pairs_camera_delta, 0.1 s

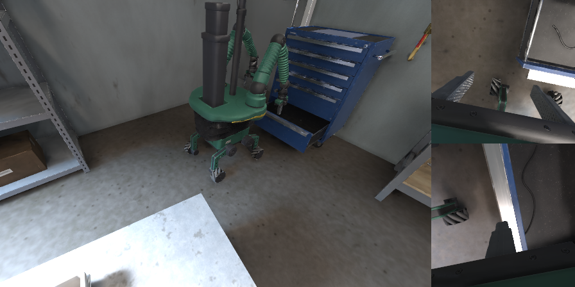R 539 -262 1527, 9 69 72, 77 -50 38, 0. L 322 -541 1716, -4 77 64, 61 53 -59, 110. Base. Camera 1166, 4 -77 -64

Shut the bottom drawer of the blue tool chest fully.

R: position x=-10 y=+8 z=-3 rotation rx=+0.1 ry=+0.0 rz=-0.2 grip=+1 | L: position x=+0 y=+0 z=+0 | base forward=+0 left=+0 turn_left=+0.0
